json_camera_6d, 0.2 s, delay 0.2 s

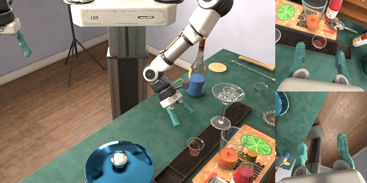R -350 -110 759, 1 80 60, -100 1 0, 72. L 164 92 978, 56 83 -2, -68 45 -58, 72. Camera 824, -1 -80 -60
{"right": {"position": [-0.350, -0.110, 0.759], "rotation": [0.008, 0.604, -0.797, -1.000, 0.012, -0.001], "gripper": 0.072}, "left": {"position": [0.164, 0.092, 0.978], "rotation": [0.474, -0.340, -0.812, -0.680, 0.446, -0.583], "gripper": 0.072}}

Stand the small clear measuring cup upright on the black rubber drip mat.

{"done": true}
